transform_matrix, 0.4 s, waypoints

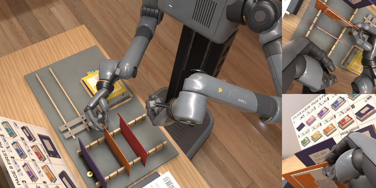R 544 -19 113, 40 85 -34, 91 -41 5, 0, tips 16 41 123, 24 53 124, 6 52 123, -13 40 58. L 432 85 257, -50 -79 -36, -34 -20 92, 5, tips 17 -36 124, 24 -58 124, 6 -58 124, -14 -58 121. Camera 903 356 1091, -47 -31 -83, -63 78 6
right matrix: 0.101 0.909 0.405 0.544 0.333 -0.414 0.847 -0.019 0.938 0.049 -0.344 0.113; gripper: 0.000; thumb: 0.016 0.041 0.123; index: 0.024 0.053 0.124; middle: 0.006 0.052 0.123; ring: -0.013 0.040 0.058
left matrix: 0.800 -0.338 -0.496 0.432 -0.576 -0.203 -0.792 0.085 0.167 0.919 -0.357 0.257; gripper: 0.005; thumb: 0.017 -0.036 0.124; index: 0.024 -0.058 0.124; middle: 0.006 -0.058 0.124; ring: -0.014 -0.058 0.121

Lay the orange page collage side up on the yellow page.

right matrix: 0.099 0.909 0.405 0.546 0.326 -0.414 0.850 -0.020 0.940 0.048 -0.337 0.135; thumb: 0.022 0.072 0.107; index: 0.023 0.036 0.116; middle: 0.006 0.039 0.115; ring: -0.013 0.041 0.058
left matrix: 0.800 -0.338 -0.496 0.432 -0.577 -0.204 -0.791 0.085 0.166 0.919 -0.358 0.257; thumb: 0.017 -0.036 0.123; index: 0.024 -0.057 0.124; middle: 0.006 -0.058 0.125
